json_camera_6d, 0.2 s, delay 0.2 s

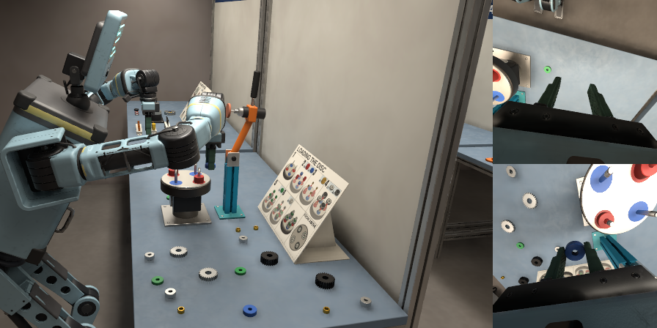R -123 1 1451, -6 95 32, -27 -32 91, 35. L -401 -140 1760, -6 94 32, -27 -33 91, 52. Base. Camera 719, 6 -95 -32
{"right": {"position": [-0.123, 0.001, 1.451], "rotation": [-0.961, 0.031, -0.274, -0.269, -0.322, 0.908], "gripper": 0.035}, "left": {"position": [-0.401, -0.140, 1.760], "rotation": [-0.962, 0.030, -0.271, -0.266, -0.329, 0.906], "gripper": 0.052}, "base": [0.000, 0.000, 0.000]}

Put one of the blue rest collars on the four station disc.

{"right": {"position": [-0.157, -0.026, 1.528], "rotation": [-0.961, 0.033, -0.273, -0.269, -0.324, 0.907], "gripper": 0.000}, "left": {"position": [-0.401, -0.140, 1.760], "rotation": [-0.962, 0.031, -0.271, -0.266, -0.328, 0.906], "gripper": 0.052}, "base": [0.000, 0.000, 0.000]}
